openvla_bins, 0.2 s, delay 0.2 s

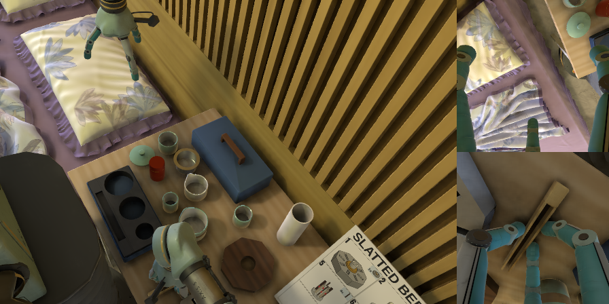R -134 314 943, -13 56 82, -52 -74 43, 25, tips 0 -20 147, 18 10 147, -18 10 147. L -283 -253 1007, -13 56 82, 57 72 -40, 142, tips 0 82 147, 71 -41 147, -71 -41 147. Camera 1741, 13 -56 -82

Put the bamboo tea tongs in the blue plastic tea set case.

128 128 128 128 128 128 33 128 127 127 127 127 128 126 129 127 128 128 128 128 128 128 255 128 128 128 128 128 128 128 128 128
